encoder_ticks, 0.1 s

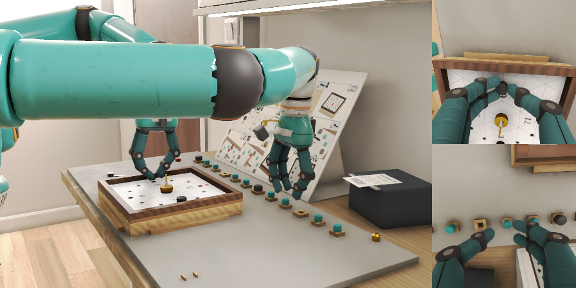R joints 106 45 -69 63 89 -88 -49, 643 -139 56, 0 7 -100, 1 100 7, 27, tips 0 -23 145, 12 21 147, -12 21 146. L joints 124 53 -93 109 -76 75 78, 443 66 67, -8 0 -100, 100 -1 -8, 9, tips 0 13 145, 12 -14 146, -12 -13 147. Torso joints 380. Base. Camera 121 -825 337, 46 86 -22, 88 -47 -1
3258,2558,1268,2760,3064,1043,1492,27,0,-23,145,12,21,147,-12,21,146,3457,2648,990,3283,1186,2904,2938,9,0,13,145,12,-14,146,-12,-13,147,380,0,0,2048

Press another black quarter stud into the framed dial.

3258,2558,1268,2761,3064,1043,1493,28,0,-23,145,12,21,147,-12,22,146,3451,2646,988,3281,1180,2900,2938,0,0,5,142,12,-8,144,-12,-5,144,380,0,0,2048
